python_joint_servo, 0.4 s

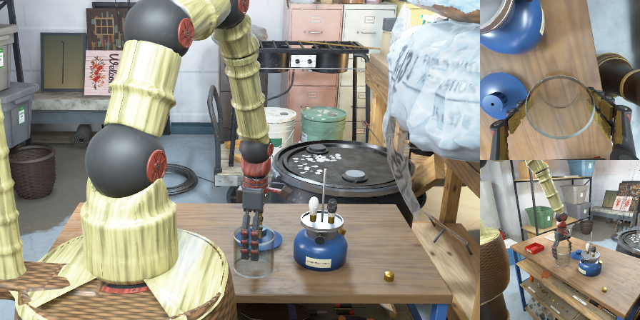R joints 20 29 41 87 0 22 -103, 532 -180 77, 0 0 -100, -99 12 0, 108. Torso joints 415. Camera -780 -264 810, 93 9 -35, 10 -100 1
arm.servo_j([0.348, 0.514, 0.720, 1.524, 0.006, 0.380, -1.803])
arm.gripper.move(0.108)
torso.move(0.415)

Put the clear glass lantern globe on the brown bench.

arm.servo_j([0.349, 0.530, 0.724, 1.514, 0.007, 0.370, -1.805])
arm.gripper.move(0.132)
